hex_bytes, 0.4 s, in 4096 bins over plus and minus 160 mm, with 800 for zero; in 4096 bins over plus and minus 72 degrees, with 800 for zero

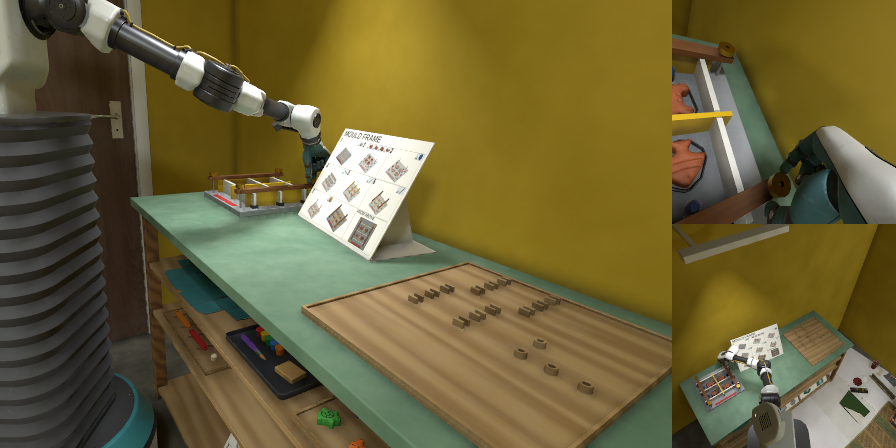R -68 251 1435, 1 100 0, 27 0 96, 21, tips 15 22 124, 15 72 125, 7 44 74, -10 40 66, -21 39 60. Base. Camera 1126, 1 27 96, 100 -5 0

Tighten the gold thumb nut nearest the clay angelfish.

7F78097F5806806829DC87FB85380D8017D3803800800800800800800800800800800800800
